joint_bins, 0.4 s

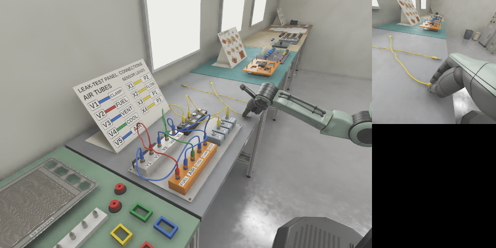R joints -1 7 98 -42 -86 105, 607 -136 869, 46 -9 -88, -16 -99 1, 0, tips 21 42 149, 22 66 150, 8 53 79, -13 50 70. Torso joints 692. Base. Camera 373 808 1410, 45 -70 -55, -85 -53 -2

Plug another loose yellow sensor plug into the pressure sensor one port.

139 111 148 143 152 94 0 128 128 128 128 128 128 128 128 128 128 128 128 128 128 128 128
